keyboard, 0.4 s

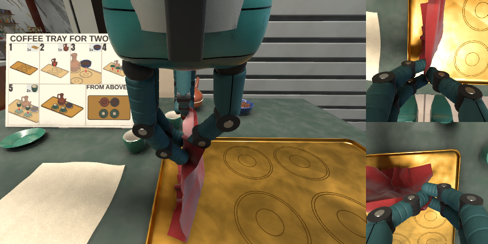R 2 121 265, 0 100 0, 2 0 100, 0, tips 0 -5 143, 12 1 143, -12 7 146. L 3 100 129, 1 98 21, 100 0 -3, 0, tips 0 6 147, 12 -6 148, -12 -4 148. Base. Head 0 30. Camera 261, 0 50 87, 100 0 0

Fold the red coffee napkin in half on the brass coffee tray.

R> d20 f16 L> d19 f15 s1
